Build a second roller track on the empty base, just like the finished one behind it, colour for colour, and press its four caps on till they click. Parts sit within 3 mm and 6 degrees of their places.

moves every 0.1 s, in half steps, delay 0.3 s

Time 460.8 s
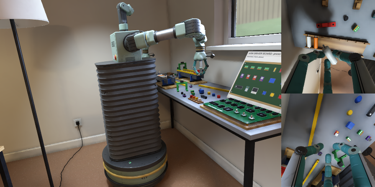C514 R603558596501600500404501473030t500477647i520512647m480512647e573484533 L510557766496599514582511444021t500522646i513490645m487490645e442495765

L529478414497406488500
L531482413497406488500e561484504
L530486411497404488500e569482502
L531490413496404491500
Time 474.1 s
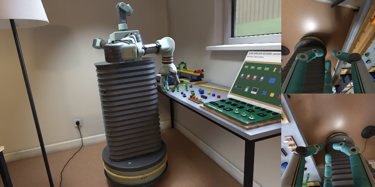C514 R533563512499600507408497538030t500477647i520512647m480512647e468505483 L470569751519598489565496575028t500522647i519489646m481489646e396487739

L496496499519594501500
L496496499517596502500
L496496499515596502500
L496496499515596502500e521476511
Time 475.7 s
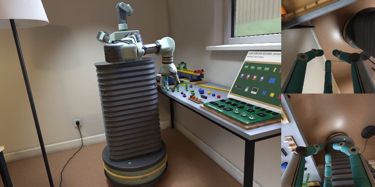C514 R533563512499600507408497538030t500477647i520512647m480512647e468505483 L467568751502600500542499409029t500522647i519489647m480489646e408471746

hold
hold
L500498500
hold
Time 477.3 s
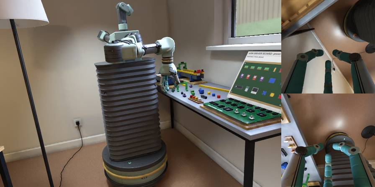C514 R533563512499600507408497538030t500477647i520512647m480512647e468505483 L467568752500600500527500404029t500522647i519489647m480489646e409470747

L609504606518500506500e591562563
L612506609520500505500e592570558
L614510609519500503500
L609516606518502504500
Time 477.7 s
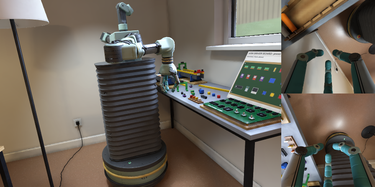C514 R533563512499600507408497538030t500477647i520512647m480512647e468506483 L476568761499600504527504404029t500522647i519489647m480489646e416475753

L592530589515502502500
L570540568511500503500
L544536542
hold
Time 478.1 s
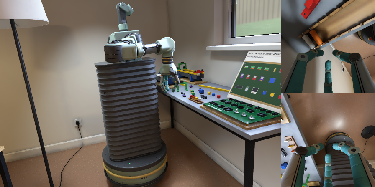C514 R533563512499600507408497538030t500477647i520512647m480512647e468505483 L493570778496599513527514405029t500522647i519489647m480489646e430486761

hold
hold
hold
hold
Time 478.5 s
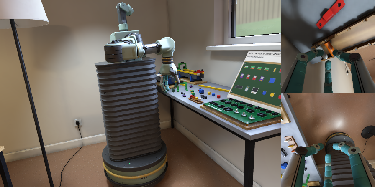C514 R533563512499600507408497538030t500477647i520512647m480512647e468506483 L502575787495598518526518405029t500522647i519489647m480489646e440494764

L497512497
L497524497501500498500
L497540497
L497544497
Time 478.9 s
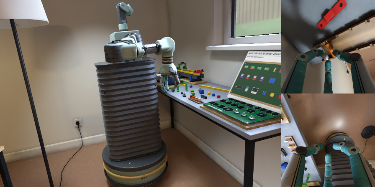C514 R533563512499600507408497538030t500477647i520512647m480512647e468506483 L503575787495598518527519405029t500522647i519489647m480489646e440495765

L498536499
hold
hold
hold
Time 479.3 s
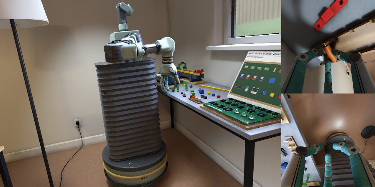C514 R533563512499600507408497538030t500477647i520512647m480512647e468506483 L502581787496598519527519406029t500522647i519489647m480489646e441496765

hold
L499498498
Lt500500499i501501500
hold
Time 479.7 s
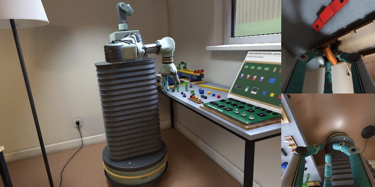C514 R533563512499600507408497538030t500477647i520512647m480512647e468506483 L502583787496598519527519406030t500523647i519488647m480488646e442497765

hold
hold
L499500498t500498500i500501500m501501500
L499502498t500497499i495503498m504503498
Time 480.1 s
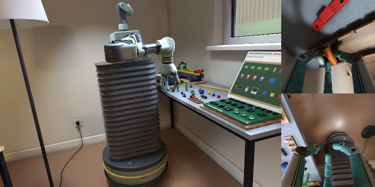C514 R533563512499600507408497538030t500477647i520512647m480512647e468506483 L502583787496598519527519406030t500523646i520488647m480488646e442497765

L499504498t500494498i491505496m508505496
L498504499t500493497i489507495m511507495
Li492506496m508506496
Lt500493498i496507498m505507498
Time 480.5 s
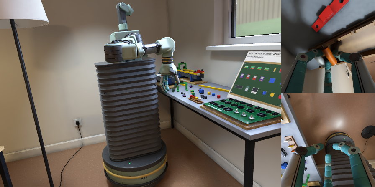C514 R533563512499600507408497538030t500477647i520512647m480512647e468506483 L502583787496598519527519406027t500522646i518489646m481489646e442497765

Lm504507498
hold
Lt500493497i496508497m504508497
hold
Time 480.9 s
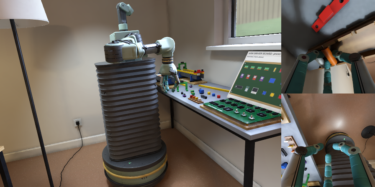C514 R533564512499600507408497538030t500477647i520512647m480512647e468505483 L502584787496598519527519406022t500520646i514489645m486489645e442497765

hold
L499484498t500494498i498507498m502507498
L499464496t500495498i500507499m500506499
L503434489499502498500t500495498i501506499m499506499
L507408473t500495498i501505499
L517396446499500498500i502504500m498504500
L526398417498500499500t500495498
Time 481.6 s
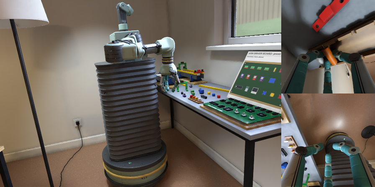C514 R533563512499600507408497538030t500477647i520512647m480512647e468506483 L502583787496598519527519406022t500521646i515490645m485490645e442497765

L535412391496500499500i498502499m502502499
L541428375494500500500
L545444364494500500500t500495499m502502499
L547454357494500500500t500496499
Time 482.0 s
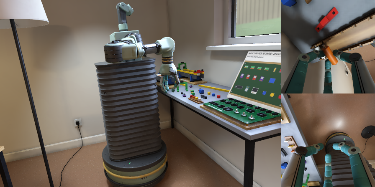C514 R533563512499600507408497538030t500477647i520512647m480512647e468505483 L505569781497598518527519405023t500522646i515491645m485491645e439493764

L548464353492500500500
L547470351492500500500m501503499
L547476351491500498500i499503499e609552504
L547482351493500498500
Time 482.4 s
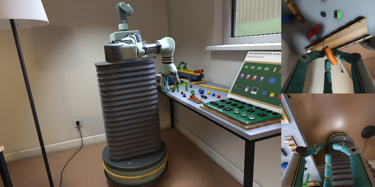C514 R533564512499600507408497538030t500477647i520512647m480512647e468505483 L512559761498599516527516405022t500522647i514490645m485490645e444496765

L547486351493500498500
L547488351493500498500
L549492348491500498500e656526471
L549494350e661514461
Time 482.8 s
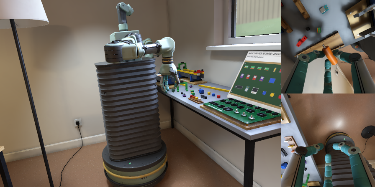C514 R533564512499600507408497538030t500477647i520512647m480512647e468506483 L519556739498599512527512404022t500522647i514490645m485490645e460504766

L549496348492500500500e663506451
L547496351493500498500e661510437
L547500349491500498500e656508426
L547502351
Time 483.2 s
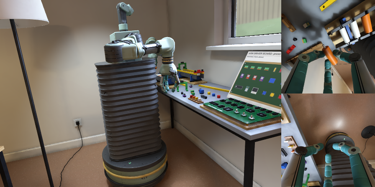C514 R533564512499600507408497538030t500477647i520512647m480512647e468506483 L527555716499600508527508404022t500522647i514490645m485490645e482510763

L547508351493502498500
L547512351493502498500e633514394
L546522353
L544532362493500498500
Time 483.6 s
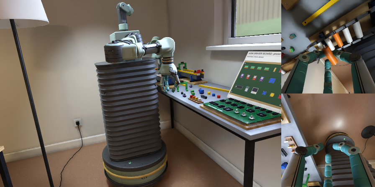C514 R533564512499600507408497538030t500477647i520512647m480512647e467506483 L535555693500600505527505404022t500522647i514490645m485490645e507511753

L533546392t500495498i500503499m500503499
L521554424e542530439
L510542460e519518470
L504526482
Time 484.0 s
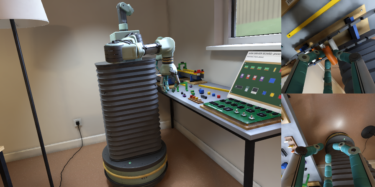C514 R533564511499600507408497538030t500477647i520512647m480512647e467505483 L542558671501600502526502403022t500522647i514490645m485490645e527514736

Lt500496498i499502499m501502499
hold
hold
hold
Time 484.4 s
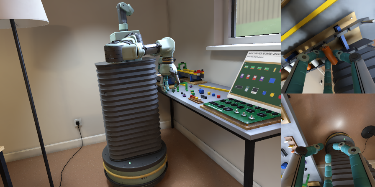C514 R533564512499600507408497538030t500477647i520512647m480512647e467505483 L545565661501600501526501404023t500522647i515490645m485490645e532517729

hold
hold
L496498501
hold
L496496501
L497496503
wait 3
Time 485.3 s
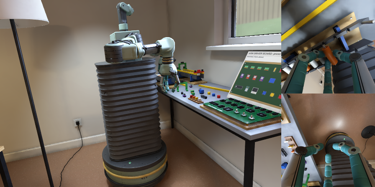C514 R533564512499600507408497538030t500477647i520512647m480512647e467505483 L545566661501600500526500404023t500522646i514490645m485490645e532518728

L498498501
L498502501499500502500
L499508502499500504500
L501514504497500505500
L501518504
L499518502
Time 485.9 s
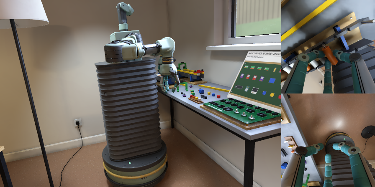C514 R533564512499600507408497538030t500477647i520512647m480512647e467505483 L545565661501600500526500404023t500522646i514490645m485490645e532517729

L499518502
L498514501
hold
L498504501
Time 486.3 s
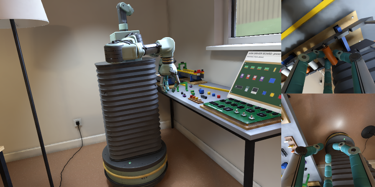C514 R533564512499600507408497538030t500477647i520512647m480512647e467505483 L546568661499600499526500403023t500522646i514490645m485490645e531519729

hold
hold
Lt500498499i500501500m500501500
Lt500500501i501500500m499500500
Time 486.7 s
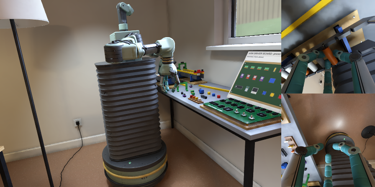C514 R533564511499600507408497538030t500477647i520512647m480512647e467505483 L546570661499600499526500404022t500522646i514490644m485490644e530520729

Lt500501500i502499500m498499500
Lt500502499i503499500
Lt500502499
Lt500501500m498499501
L498490501
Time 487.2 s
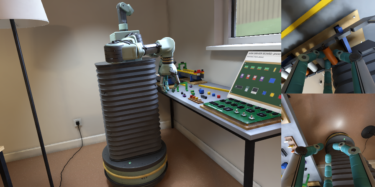C514 R533564511499600507408497538030t500477647i520512647m480512647e467505483 L546570661499600500526500404023t500523647i513490644m485490644e530520729

L498474501t500499500i504499502m497499501
L497452511m497499501
L496430530499500498500i503499501m497499500
L491424560t500501500i503499501m497499501
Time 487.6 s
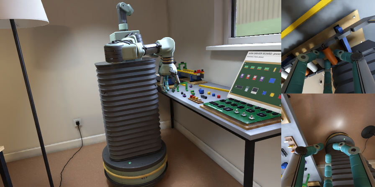C514 R533564511499600507408497538030t500477647i520512647m480512647e467505483 L546570661499600500526500404025t500525646i514489643m485489644e530520729

L488428594499500496500i504499501m497499501
L485440622499500496500e416450597
L483454639498500494500i503499501m498499501e391460605
L478464644500500494500e378466603
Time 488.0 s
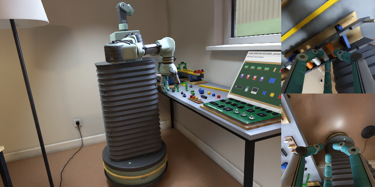C514 R533564511499600507408497538030t500477647i520512647m480512647e467505483 L545562664499600499526500404030t500524646i518488645m481488645e530515732

L473472648500500494500
L467480647500500494500
L460484647500500492500
L449488644498500492500
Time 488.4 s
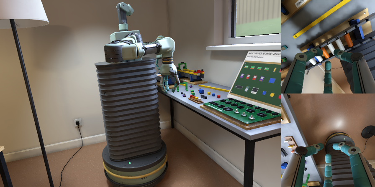C514 R533564512499600507408497538030t500477647i520512647m480512647e467506483 L544554683502600498526498404034t500525646i521487646m479487646e515508748

L438490641498500492500
L426492633498500492500
L415494626500498492500
L403498617500498492500
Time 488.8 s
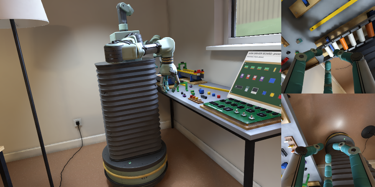C514 R533564512499600507408497538030t500477647i520512647m480512647e467506483 L538552705506600498526497404035t500525646i522487646m479487646e492503761

L392500607500500492500
L382502595500500492500
L374504585500500492500
L367506575500500492500
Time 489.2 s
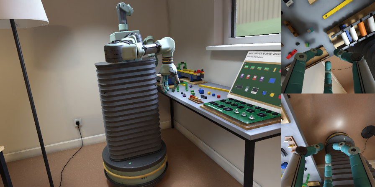C514 R533564512499600507408497538030t500477647i520512647m480512647e467506483 L527551725510599497526495404035t500525646i522487646m479487646e464499767

L362508565498500492500
L360512556498500492500
L356518551498498494500e339450406
L357526544498498494500e358460401
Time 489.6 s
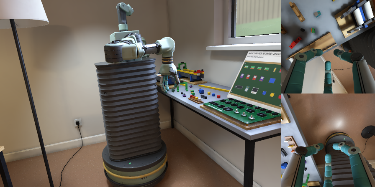C514 R533563512499600507408497538030t500477647i520512647m480512647e468506483 L509552739514599497526493404035t500525646i522487646m479487646e434492763

L357536540e372472399
L374548533499500496500
L399560525
L432556516499500498500
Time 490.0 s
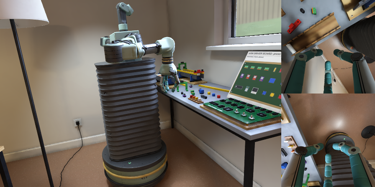C514 R533563512499600507408497538030t500477647i520512647m480512647e468506483 L488554747518598496526491404035t500525646i522487646m479487646e409483750

L461540508
L483520505
hold
hold
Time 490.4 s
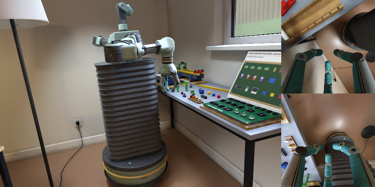C514 R533563512499600507408497538030t500477647i520512647m480512647e468506483 L471563752520598495526490404035t500525646i522487646m479487646e396481739

hold
hold
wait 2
L501500498
hold
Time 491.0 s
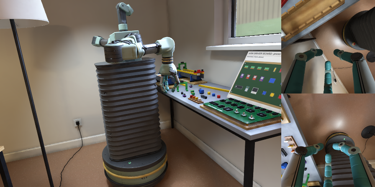C514 R533563512499600507408497538030t500477647i520512647m480512647e468506483 L469565752520598495526490404035t500525646i522487646m479487646e395481738

hold
L502498499
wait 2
B500498500
B499493500
B498484500
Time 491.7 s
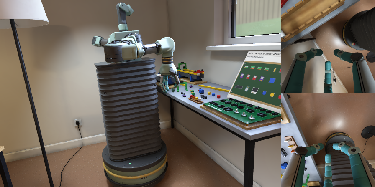C514 R533563512499600507408497538030t500477647i520512647m480512647e468506483 L469565752520598495526490404035t500525646i522487646m479487646e395481738

B497475500
L500494492502500499500 B496467500
B495459499
B494452499
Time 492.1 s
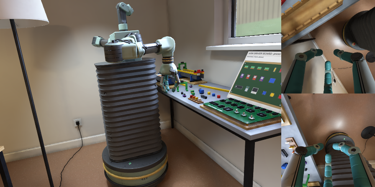C514 R533563508499600506408497538030t500477647i520512647m480512647e468506480 L470566749520598495526490404035t500525646i522487646m479487646e396481735

B494446499
B493440500
B493435499
B492431499
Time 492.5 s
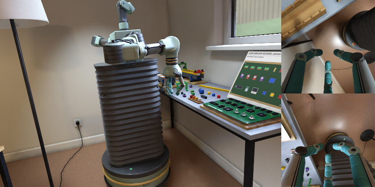C514 R536563490499600507408497539030t500477647i520512647m480512647e470506464 L473566731520598495526490404035t500525646i522487646m479487646e398481719

B491428499
B491426500
B491426499
B491426499
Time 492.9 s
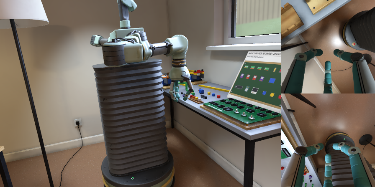C514 R540563463499600507408497539030t500477647i520512647m480512647e474506438 L478566704520598495526490404035t500525646i522487646m479487646e403481693

B491427499
B492429499
B492432499
B493437500
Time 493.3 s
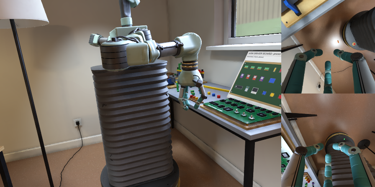C514 R544563433499600507408497539030t500477647i520512647m480512647e478506408 L482565673520598495525490404035t500525646i522487646m479487646e407481663

B493442500
L499500504 B494448499
B495454499
B496462500
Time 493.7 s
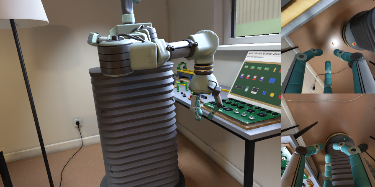C514 R548564405499600507408497539030t500477647i520512647m480512647e483506380 L487565646520598496525491404035t500525646i522487646m479487646e412481636

B496470500
B497479500
B498487500
hold
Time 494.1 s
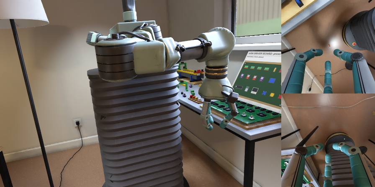C514 R551564387499600507408497539030t500477647i520512647m480512647e485506361 L490565628520598496525491404035t500525646i522487646m479487646e415481616

hold
hold
hold
hold
